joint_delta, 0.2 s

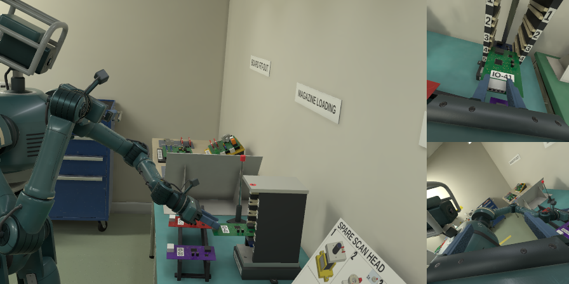R joints 55 26 -3 118 -56 86 11, 316 -96 588, -24 96 -12, 89 17 -42, 110. L joints 44 44 -70 100 -6 -73 -90, 582 273 159, 82 33 -48, 38 -93 1, 35. Torso joints 501. Base. Camera 906 -1201 798, -23 95 -23, 97 25 8

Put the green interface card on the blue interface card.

L526484508426521556480487 B500500500
